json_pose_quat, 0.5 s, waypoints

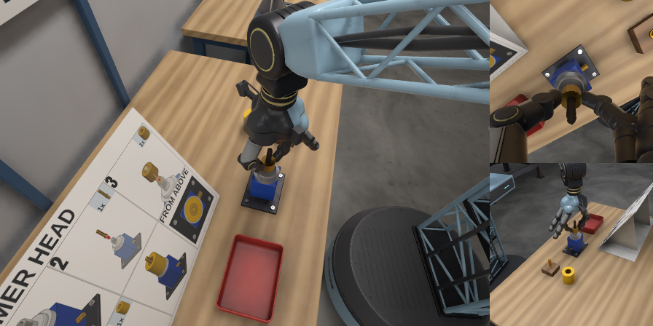R 654 -26 134, 0 -1 -100, -77 -64 1, 23, tips 0 -25 175, 30 106 172, 0 22 177, -30 110 169. Camera 696 323 618, 2 -57 -82, -100 -6 2
{"arm": {"position": [0.654, -0.026, 0.134], "rotation": [0.003, 0.906, -0.423, -0.001], "gripper": 0.023, "thumb": [0.000, -0.025, 0.175], "index": [0.030, 0.106, 0.172], "middle": [0.000, 0.022, 0.177], "ring": [-0.030, 0.110, 0.169]}}

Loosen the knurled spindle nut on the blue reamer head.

{"arm": {"position": [0.654, -0.026, 0.136], "rotation": [0.001, 1.000, 0.014, 0.001], "gripper": 0.009, "thumb": [0.000, -0.001, 0.165], "index": [0.030, 0.108, 0.170], "middle": [0.000, -0.014, 0.159], "ring": [-0.030, 0.104, 0.173]}}
